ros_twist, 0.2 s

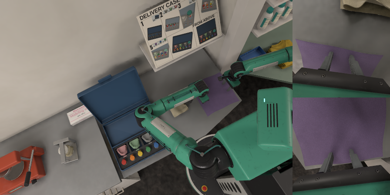R 438 -199 18, -1 14 -99, 100 0 -1, 46. L 441 -11 16, 0 -14 -99, 100 0 0, 46. Base. Camera 56 383 1365, 39 -5 -92, -43 -89 -14

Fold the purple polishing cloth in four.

right_twist: {linear: {x: -0.002, y: 0.003, z: -0.006}, angular: {x: 0.00, y: 0.00, z: 0.00}}
right_gripper: {position: 0.039}
left_twist: {linear: {x: 0.001, y: 0.000, z: -0.008}, angular: {x: -0.03, y: -0.02, z: 0.00}}
left_gripper: {position: 0.040}
cmd_vel: {linear: {x: 0.000, y: 0.000}, angular: {z: 0.00}}
